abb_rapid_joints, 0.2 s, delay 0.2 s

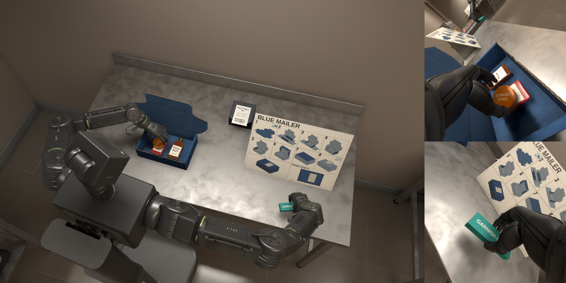R joints 37 88 -72 68 147 -43 -84, 397 -585 88, 0 -1 -100, 86 50 0, 28, tips 14 18 104, 17 59 105, 3 58 105, -11 57 102, -23 55 92. L joints 54 43 -74 93 90 -55 -48, 480 99 78, 1 0 -100, -6 100 0, 57, tips 13 -4 105, 18 -74 105, 3 -72 105, -11 -67 102, -23 -69 92. Torso joints 782. Base. Camera -162 -439 1444, 46 19 -87, 37 -93 0
T_ROB_R: MoveAbsJ [37.1,88.1,-71.5,68.3,147.4,-43.2,-83.8], vmax, fine, tool0;
T_ROB_R: g_MoveTo 28.3;
T_ROB_R: Set_thumb [14.0,17.5,104.3];
T_ROB_R: Set_index [16.9,58.7,104.9];
T_ROB_R: Set_middle [2.8,58.2,104.8];
T_ROB_R: Set_ring [-10.8,57.4,102.0];
T_ROB_R: Set_little [-23.1,55.0,91.8];
T_ROB_L: MoveAbsJ [54.1,42.5,-73.6,93.3,90.1,-54.7,-47.9], vmax, fine, tool0;
T_ROB_L: g_MoveTo 56.6;
T_ROB_L: Set_thumb [12.8,-3.7,104.6];
T_ROB_L: Set_index [18.4,-73.5,105.3];
T_ROB_L: Set_middle [3.0,-72.4,105.3];
T_ROB_L: Set_ring [-10.5,-66.7,102.4];
T_ROB_L: Set_little [-23.3,-68.7,92.1];
Set_torso [781.8];
Set_base [0.0,0.0,0.0];

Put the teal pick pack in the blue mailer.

T_ROB_R: MoveAbsJ [37.5,95.4,-67.4,94.8,131.7,-36.2,-66.1], vmax, fine, tool0;
T_ROB_R: g_MoveTo 13.4;
T_ROB_R: Set_thumb [13.1,39.5,98.3];
T_ROB_R: Set_index [17.6,47.3,102.0];
T_ROB_R: Set_middle [3.2,51.5,102.8];
T_ROB_R: Set_ring [-10.0,54.0,101.6];
T_ROB_R: Set_little [-23.1,54.9,91.8];
T_ROB_L: MoveAbsJ [57.3,54.6,-67.1,106.0,96.4,-59.5,-54.9], vmax, fine, tool0;
T_ROB_L: g_MoveTo 66.7;
T_ROB_L: Set_thumb [12.8,0.9,104.6];
T_ROB_L: Set_index [17.9,-78.7,105.4];
T_ROB_L: Set_middle [3.0,-79.0,105.3];
T_ROB_L: Set_ring [-10.5,-79.4,102.4];
T_ROB_L: Set_little [-23.5,-79.6,90.0];
Set_base [0.0,0.1,0.0];
